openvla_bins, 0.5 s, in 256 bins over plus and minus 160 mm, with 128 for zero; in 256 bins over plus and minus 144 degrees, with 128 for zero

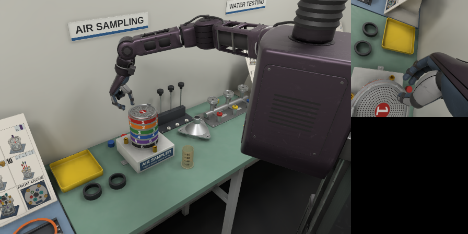R -173 -45 945, 39 76 52, -91 39 11, 23, tips 13 22 105, 20 57 105, 5 57 105, -9 35 54, -18 33 50. Base. Camera 1487, 1 -84 -54

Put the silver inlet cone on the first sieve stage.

140 91 111 128 127 131 147 128 118 128 127 137 128 128 138 128 128 127 128 128 128 128 128 128 128
